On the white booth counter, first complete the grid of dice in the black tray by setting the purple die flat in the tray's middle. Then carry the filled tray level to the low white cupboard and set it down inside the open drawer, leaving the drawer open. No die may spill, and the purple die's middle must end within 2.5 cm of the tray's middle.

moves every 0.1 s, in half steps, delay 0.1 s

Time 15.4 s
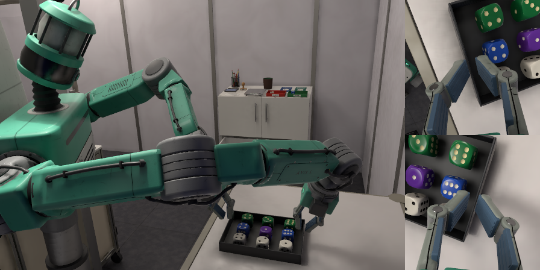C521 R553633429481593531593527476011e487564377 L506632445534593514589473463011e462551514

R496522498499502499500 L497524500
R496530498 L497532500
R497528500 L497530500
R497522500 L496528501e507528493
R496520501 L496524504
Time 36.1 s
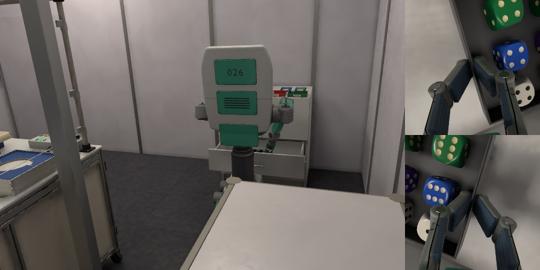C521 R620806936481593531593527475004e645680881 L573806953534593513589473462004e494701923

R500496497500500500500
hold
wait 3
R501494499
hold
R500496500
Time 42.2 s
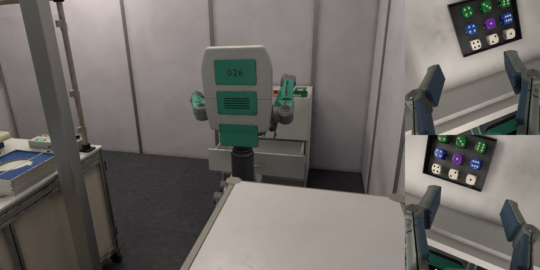C521 R621761925482593531593527475069e646635872 L567761945534593514589473462069e475669927

L503498497
hold
L500498497
hold
hold
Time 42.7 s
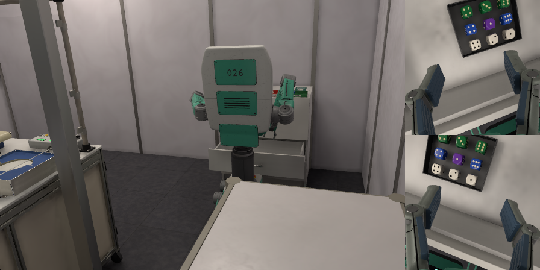C521 R621761925482593531593527475069e645635872 L567761944534593514589473462069e475669927

hold
hold
hold
hold
hold
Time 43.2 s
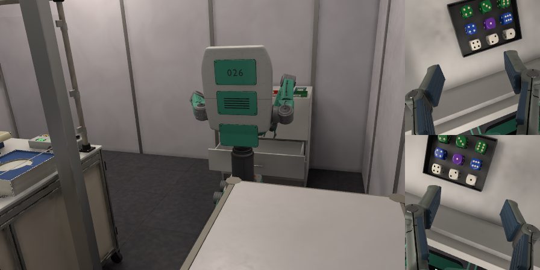C521 R621761925482593531593527475069e645635872 L567761944534593514589473462069e475669927

done
